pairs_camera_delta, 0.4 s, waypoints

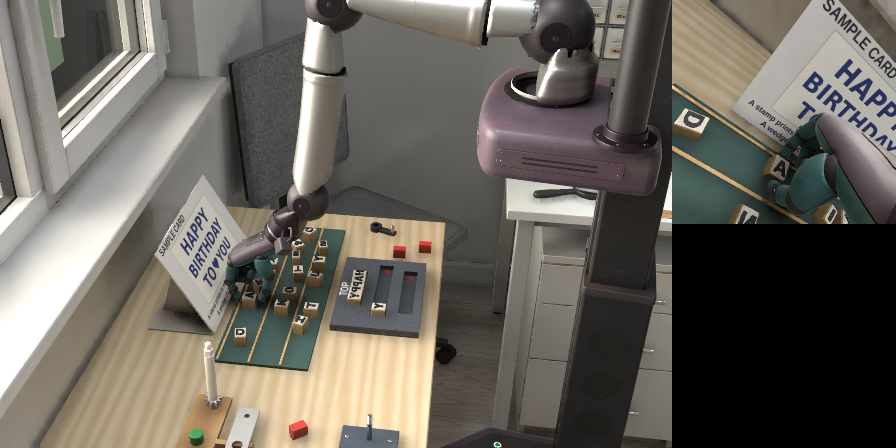R -163 134 1650, 0 86 51, -99 -7 12, 18, tips 15 24 124, 15 70 125, 6 44 74, -10 41 66, -21 40 59. Base. Camera 986, 0 -86 -51

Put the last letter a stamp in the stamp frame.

position x=+0 y=+0 z=+0 grip=-8 thumb thumb_x=+1 thumb_y=+7 thumb_z=+0 index index_x=+1 index_y=-7 index_z=+0 middle middle_x=+0 middle_y=-1 middle_z=+0 ring ring_x=+0 ring_y=+0 ring_z=-1 little little_x=+0 little_y=+0 little_z=+0 | base forward=+0 left=+0 turn_left=+0.0
